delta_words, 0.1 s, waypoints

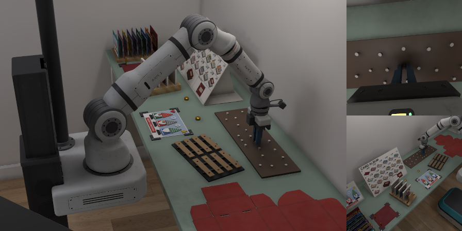R 324 1008 1627, 1 100 1, 27 0 -96, 12. Base. Camera 1035, 0 48 87, 100 0 0

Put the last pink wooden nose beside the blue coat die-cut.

R left 2 up 13 tipaway 0 close 2 B500500500
